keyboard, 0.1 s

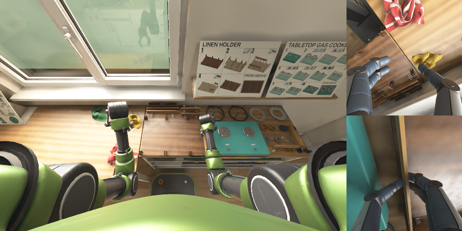R 251 870 364, -13 99 -1, -99 -13 0, 2, tips 0 -8 143, 12 11 147, -12 11 148. L -296 641 333, -1 100 0, -76 0 64, 60, tips 0 39 145, 12 -38 146, -12 -38 146. Base. Head 0 58. Camera 1689, 0 85 53, 100 0 0

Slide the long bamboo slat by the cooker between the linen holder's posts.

R> z6 thumb 0 -2 -1 index 0 2 -1 middle 0 2 -1
